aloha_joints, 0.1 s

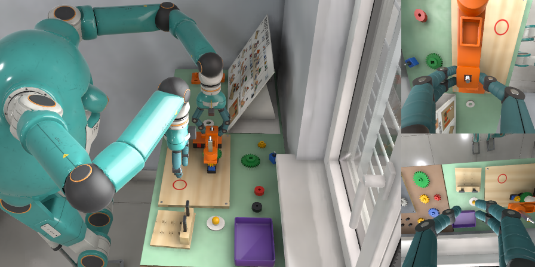R joints 84 85 -49 124 101 -96 -21, 397 -270 262, 0 0 -100, 13 99 0, 25, tips 0 -21 145, 12 21 146, -12 21 146. L joints 100 37 -76 88 -92 82 -115, 503 9 148, 0 -6 -100, -99 12 -1, 34, tips 0 25 145, 12 -26 147, -12 -26 146. Torso joints 436. Base. Camera 414 -1147 1114, 3 76 -65, 100 -7 -3
[1.750, 0.648, -1.318, 1.535, -1.604, 1.439, -2.005, 0.27, 0.000, 0.025, 0.145, 0.012, -0.026, 0.147, -0.012, -0.026, 0.146, 1.470, 1.487, -0.852, 2.168, 1.770, -1.680, -0.370, 0.20, 0.000, -0.021, 0.145, 0.012, 0.021, 0.146, -0.012, 0.021, 0.146, 0.436, 0.000, 0.000, 0.000]

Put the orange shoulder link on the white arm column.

[1.746, 0.648, -1.319, 1.535, -1.607, 1.434, -2.006, 0.15, 0.000, 0.003, 0.136, 0.012, -0.006, 0.140, -0.012, -0.006, 0.140, 1.470, 1.486, -0.853, 2.168, 1.770, -1.680, -0.370, 0.20, 0.000, -0.021, 0.145, 0.012, 0.021, 0.146, -0.012, 0.021, 0.146, 0.436, 0.000, 0.000, 0.000]
